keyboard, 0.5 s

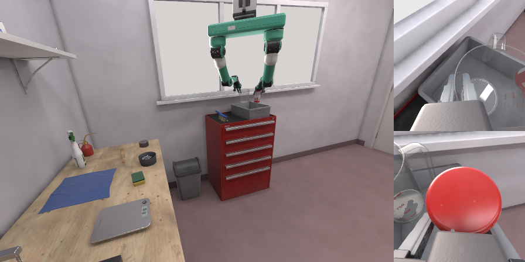R 667 262 1886, 1 66 75, 100 0 -2, 65. L 491 244 1963, 41 68 61, 86 -6 -51, 11. Base. Camera 511, -2 33 94, 100 6 0

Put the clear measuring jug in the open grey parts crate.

R> x14 L> x11 B 44 -50 -6.1
